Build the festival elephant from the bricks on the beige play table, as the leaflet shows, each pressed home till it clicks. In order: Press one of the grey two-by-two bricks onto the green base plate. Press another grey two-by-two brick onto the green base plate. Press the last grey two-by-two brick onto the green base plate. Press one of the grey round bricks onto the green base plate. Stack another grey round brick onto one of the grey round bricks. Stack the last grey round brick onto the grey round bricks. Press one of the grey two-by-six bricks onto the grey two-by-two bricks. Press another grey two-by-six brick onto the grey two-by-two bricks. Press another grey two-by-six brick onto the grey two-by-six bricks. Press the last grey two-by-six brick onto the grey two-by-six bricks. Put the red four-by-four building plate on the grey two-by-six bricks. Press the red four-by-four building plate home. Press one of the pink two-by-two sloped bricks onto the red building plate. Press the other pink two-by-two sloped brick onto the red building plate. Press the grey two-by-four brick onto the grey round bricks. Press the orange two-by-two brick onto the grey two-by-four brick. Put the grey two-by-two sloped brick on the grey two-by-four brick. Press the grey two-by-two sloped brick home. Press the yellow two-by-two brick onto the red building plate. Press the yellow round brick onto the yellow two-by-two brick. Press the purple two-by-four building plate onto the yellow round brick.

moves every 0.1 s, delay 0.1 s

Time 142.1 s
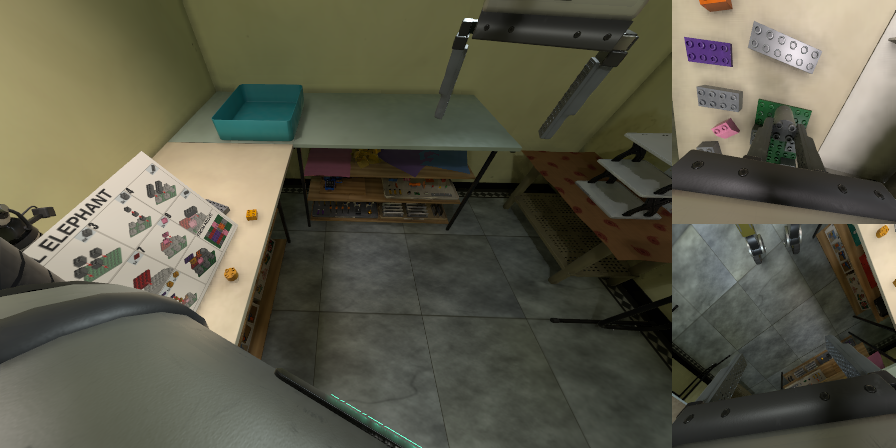C550 R546535323500600500409500542110e588510274 L340628318500600500600500499030e374530271 E525550

hold
L500500500
L500498500
L500498499501500500500
L500500498
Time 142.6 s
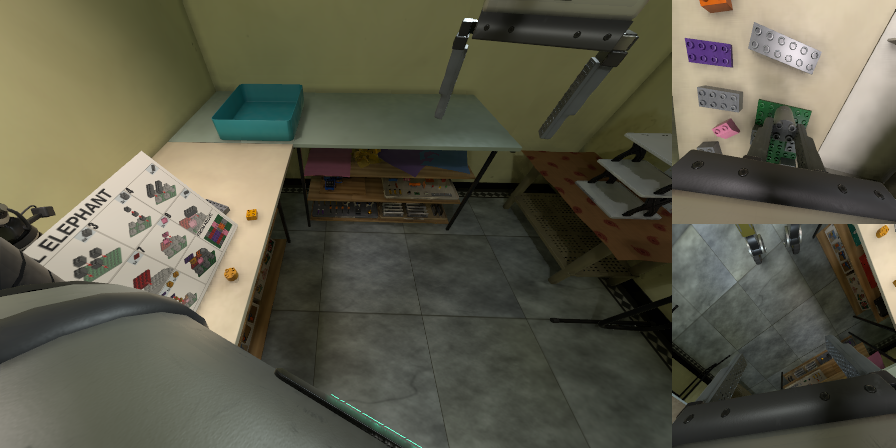C550 R546535323500600500409500542110e588510273 L341627318500600500600500499030e374530269 E525550

hold
L500502499
hold
L500501500
